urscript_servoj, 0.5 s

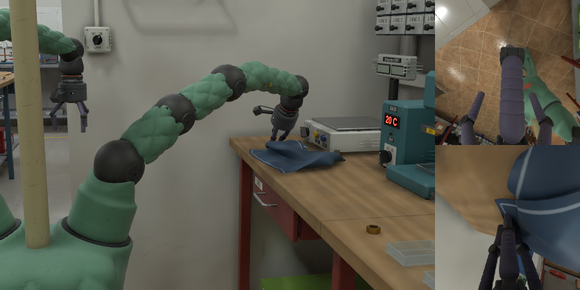R joints 51 40 1 45 19 66 17, 548 -711 900, 52 12 -84, -82 -19 -54, 18. L joints -33 27 11 82 -18 73 40, 493 -49 974, 0 0 -100, 0 -100 0, 102. Torso joints 61. Camera -1183 -184 1269, 96 -18 -21, -18 -98 1
servoj([0.8876, 0.6981, 0.0209, 0.7863, 0.3328, 1.1450, 0.2907]) # right
rq_move(210) # right
servoj([-0.5782, 0.4714, 0.1872, 1.4254, -0.3063, 1.2681, 0.7017]) # left
rq_move(0) # left
set_torso([0.061])

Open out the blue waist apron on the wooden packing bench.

servoj([0.8901, 0.6253, -0.0424, 0.7555, 0.2661, 1.2206, 0.5142]) # right
rq_move(254) # right
servoj([-0.5769, 0.4681, 0.1874, 1.4281, -0.3061, 1.2674, 0.7008]) # left
